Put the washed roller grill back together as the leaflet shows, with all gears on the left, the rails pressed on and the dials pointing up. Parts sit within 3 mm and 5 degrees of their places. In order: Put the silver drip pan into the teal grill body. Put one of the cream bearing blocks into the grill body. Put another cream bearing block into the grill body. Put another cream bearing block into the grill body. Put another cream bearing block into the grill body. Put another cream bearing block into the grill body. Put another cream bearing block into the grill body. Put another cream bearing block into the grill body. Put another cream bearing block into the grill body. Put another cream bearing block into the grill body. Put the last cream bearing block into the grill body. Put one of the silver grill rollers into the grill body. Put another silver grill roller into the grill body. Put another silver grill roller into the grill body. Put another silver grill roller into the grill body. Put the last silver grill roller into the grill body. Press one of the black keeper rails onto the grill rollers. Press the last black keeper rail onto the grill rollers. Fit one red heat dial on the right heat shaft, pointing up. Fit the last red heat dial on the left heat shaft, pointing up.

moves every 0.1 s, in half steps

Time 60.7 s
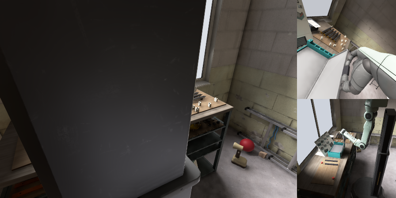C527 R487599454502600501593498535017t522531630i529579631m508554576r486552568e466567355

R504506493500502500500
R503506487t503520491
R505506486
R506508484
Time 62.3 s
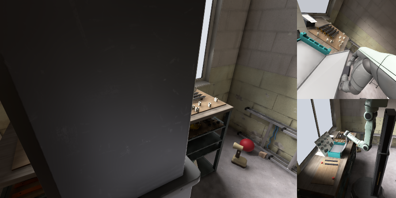C527 R493605443502600501594498535017t523530629i523580630m508554576r486552568e467568342

R508510488
R506510490
R505510491
R505508491
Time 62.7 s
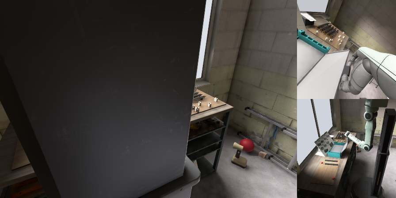C527 R494607440502600501594498535017t523531629i523580630m508554576r486552568e467568339

R504508493
hold
hold
hold
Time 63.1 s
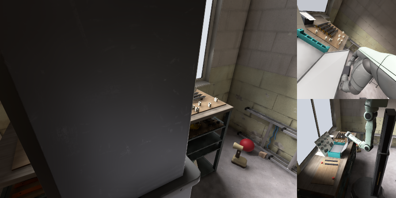C527 R495608439502600501594498535017t523531629i523580630m508554576r486552568e467568338

R501504498500500500500
R502510494
R505516488
R508520485498498499500
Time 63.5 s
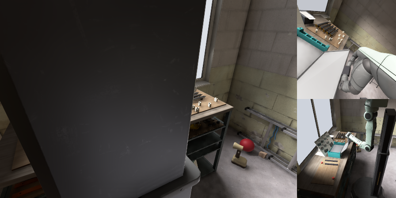C527 R495610437501600501593498536017t524531629i523580630m508554576r486552568e467568336

R509522484
R509522484
R508522485
R506522487
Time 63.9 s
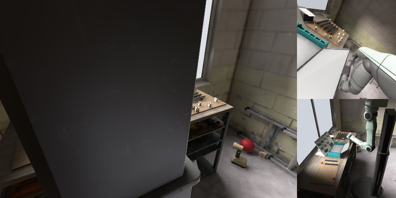C527 R497615433501600501593499536017t524531629i523579630m508554576r486552568e467568331

R508522488
R506520490
R506522490
R506524490
